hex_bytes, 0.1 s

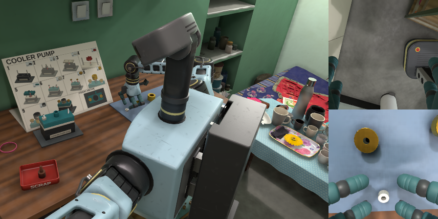R -72 789 1204, 0 100 1, 65 0 -76, 29, tips 19 -23 108, 19 22 109, -19 22 109, -19 -22 109. L -400 590 314, 0 100 0, 44 0 90, 112, tips 19 66 131, 19 -66 131, -19 -66 131, -19 66 131. Base. Camera 811, 6 55 84, 99 -11 0

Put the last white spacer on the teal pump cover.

7FB801829800800800BDA800800800800800800800800800800800800800800800800800800000800800800800800800800800800800800800800800800
